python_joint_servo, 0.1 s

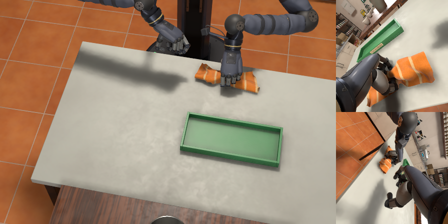R joints 85 45 -83 124 73 -54 -8, 466 -46 100, 35 -1 -94, 12 99 3, 29, tips 16 16 107, 16 77 108, 6 43 74, -10 40 66, -21 39 59. L joints 40 42 -52 125 23 -90 60, 501 152 -2, 8 0 -100, -100 0 -8, 5, tips 17 -27 107, 21 -51 108, 6 -44 68, -10 -40 60, -21 -40 54. Torso joints 630. Base. Camera 1687 90 1616, -54 -7 -84, -11 99 -1
right.servo_j([1.477, 0.794, -1.447, 2.156, 1.278, -0.946, -0.132])
right.gripper.move(0.029)
right.move_thumb(0.016, 0.016, 0.107)
right.move_index(0.016, 0.077, 0.108)
right.move_middle(0.006, 0.043, 0.074)
right.move_ring(-0.010, 0.040, 0.066)
right.move_little(-0.021, 0.039, 0.059)
left.servo_j([0.707, 0.725, -0.913, 2.186, 0.399, -1.564, 1.048])
left.gripper.move(0.005)
left.move_thumb(0.017, -0.027, 0.107)
left.move_index(0.021, -0.051, 0.108)
left.move_middle(0.006, -0.044, 0.068)
left.move_ring(-0.010, -0.040, 0.060)
left.move_little(-0.021, -0.040, 0.054)
torso.move(0.630)
base.move(0.000, 0.000, 0.000)

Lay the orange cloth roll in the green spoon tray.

right.servo_j([1.477, 0.793, -1.447, 2.155, 1.279, -0.946, -0.133])
right.move_thumb(0.015, 0.016, 0.108)
right.move_middle(0.006, 0.044, 0.074)
right.move_little(-0.021, 0.039, 0.058)
left.servo_j([0.706, 0.726, -0.914, 2.185, 0.398, -1.561, 1.048])
left.gripper.move(0.000)
left.move_thumb(0.018, -0.030, 0.104)
left.move_index(0.021, -0.042, 0.103)
left.move_middle(0.006, -0.044, 0.066)
left.move_ring(-0.010, -0.040, 0.058)
left.move_little(-0.021, -0.040, 0.053)
